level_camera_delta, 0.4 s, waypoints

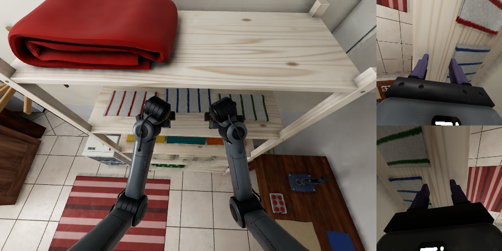R 112 580 322, 0 94 33, 0 33 -94, 52. L -99 581 326, 0 94 33, 0 -33 94, 52. Base. Head 0 63. Camera 1879, 0 89 46, 100 0 0

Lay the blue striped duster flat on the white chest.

R499517615461500500499 L500516610461500501497 E499500
